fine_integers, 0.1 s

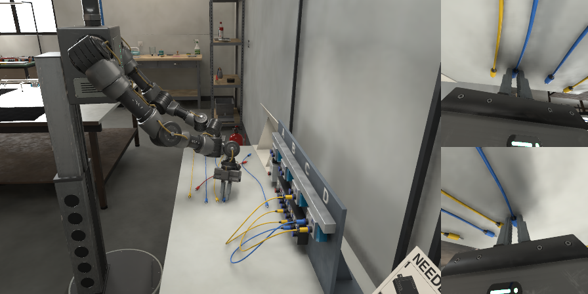R 532 -229 16, -20 -36 -91, 88 -48 0, 12. L 595 294 17, 18 49 -85, -94 35 0, 12. Base. Camera 293 -1440 731, 17 92 -37, 98 -18 0
53224,-22894,1581,24788,14675,-5276,1156,59515,29447,1674,-15160,21853,4250,1156,0,0,0

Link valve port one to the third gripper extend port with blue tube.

53238,-22790,2265,24785,14674,-5273,18,59530,29351,2355,-15161,21857,4246,28,-8,0,0
